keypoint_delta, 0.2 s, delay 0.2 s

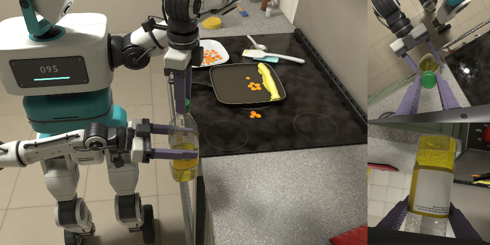R 13 688 683, 97 22 12, -12 0 99, 78. L -7 541 680, 0 100 -1, 29 1 96, 35. Camera 839, -1 67 75, 100 1 0

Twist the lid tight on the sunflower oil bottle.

R500498500498501510501501490 L500502500510499487489500518
